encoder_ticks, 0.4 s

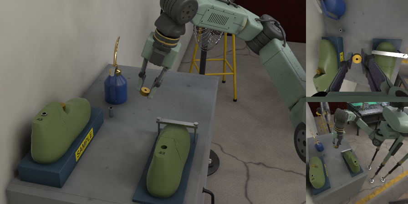R joints 41 113 -59 106 106 -100 -41, 666 152 1063, 30 10 -95, -86 -40 -32, 23. Torso joints 580. Base. Camera 121 853 1539, 52 -69 -51, -80 -61 2
2513,3332,1373,3256,3259,911,1580,23,580,0,0,2048

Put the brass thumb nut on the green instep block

2440,3382,1405,3255,3414,839,1613,0,580,0,0,2048
